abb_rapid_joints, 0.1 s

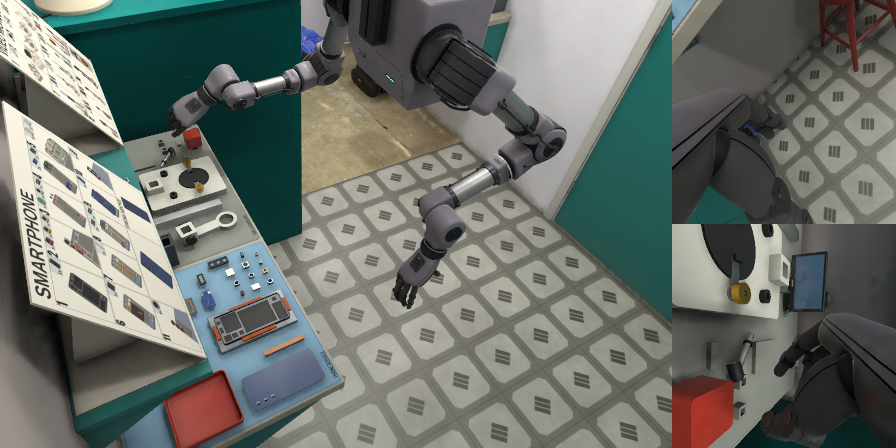R joints -11 28 107 7 -42 -36, 481 -463 950, 39 -59 -70, 81 58 -4, 23, tips 15 20 124, 23 73 126, 5 44 74, -11 40 66, -27 38 60. L joints -57 7 126 0 -51 0, 82 305 826, -33 10 -94, -94 8 34, 96, tips 15 12 123, 26 -105 124, 5 -106 125, -16 -106 122, -40 -102 103. Torso joints 569. Base. Camera 679 831 1857, -36 -58 -73, -88 48 5
T_ROB_R: MoveAbsJ [-11.3,28.2,106.5,7.3,-42.0,-35.6], vmax, fine, tool0;
T_ROB_R: g_MoveTo 23.0;
T_ROB_R: Set_thumb [14.7,20.1,124.1];
T_ROB_R: Set_index [22.8,72.6,125.9];
T_ROB_R: Set_middle [5.0,43.5,73.8];
T_ROB_R: Set_ring [-11.3,40.1,65.9];
T_ROB_R: Set_little [-27.1,37.8,59.8];
T_ROB_L: MoveAbsJ [-57.4,7.1,126.0,-0.2,-51.3,0.0], vmax, fine, tool0;
T_ROB_L: g_MoveTo 96.0;
T_ROB_L: Set_thumb [15.0,12.0,123.1];
T_ROB_L: Set_index [25.9,-105.4,124.4];
T_ROB_L: Set_middle [5.0,-106.2,125.3];
T_ROB_L: Set_ring [-16.1,-106.4,121.7];
T_ROB_L: Set_little [-39.7,-102.0,103.2];
Set_torso [569.2];
Set_base [0.0,0.0,0.0];

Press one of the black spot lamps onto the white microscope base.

T_ROB_R: MoveAbsJ [-9.5,32.5,105.2,23.6,-42.7,-48.9], vmax, fine, tool0;
T_ROB_R: g_MoveTo 22.9;
T_ROB_R: Set_thumb [14.8,20.4,124.2];
T_ROB_R: Set_index [23.1,72.6,125.9];
T_ROB_R: Set_middle [5.0,43.5,73.9];
T_ROB_R: Set_ring [-11.7,40.0,66.0];
T_ROB_R: Set_little [-26.7,37.9,59.8];
T_ROB_L: MoveAbsJ [-57.4,7.1,126.0,-0.3,-51.4,0.0], vmax, fine, tool0;
Set_base [0.1,0.1,0.0];
